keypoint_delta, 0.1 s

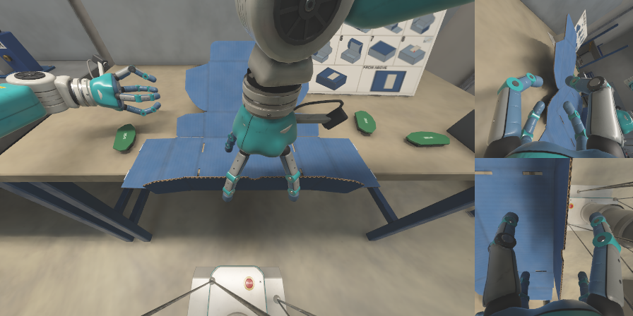R 36 226 165, 0 100 1, -70 1 -72, 126, tips 0 -73 123, 73 0 123, 0 72 123, -72 0 123. L -223 214 406, 89 21 40, 10 -96 27, 49, tips 0 32 122, 31 0 122, 0 -30 122, -31 0 122. Base. Head 0 50. Camera 1106, 0 77 64, 100 0 0

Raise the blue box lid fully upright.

R519482509501499500501499500t500501500i499500500m500500500r500500500 L506500504497517497501484506t500491498i486500496m500514496r514500496
